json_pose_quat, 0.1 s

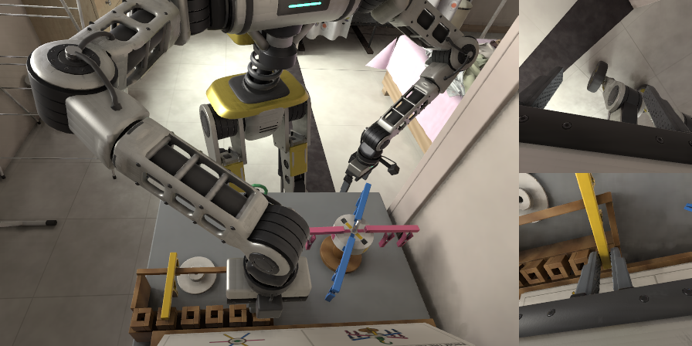R 507 -261 897, 0 0 -100, 38 92 0, 16. L 219 250 642, 0 0 -100, 26 -97 0, 110. Base. Camera 642 -372 1405, -57 34 -74, 43 90 7
{"right": {"position": [0.507, -0.261, 0.897], "rotation": [0.001, 0.194, 0.981, 0.000], "gripper": 0.016}, "left": {"position": [0.219, 0.250, 0.642], "rotation": [0.001, 0.991, 0.130, 0.000], "gripper": 0.110}, "base": [0.000, 0.000, 0.000]}

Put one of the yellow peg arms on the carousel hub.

{"right": {"position": [0.507, -0.260, 0.897], "rotation": [0.000, 0.195, 0.981, 0.001], "gripper": 0.000}}
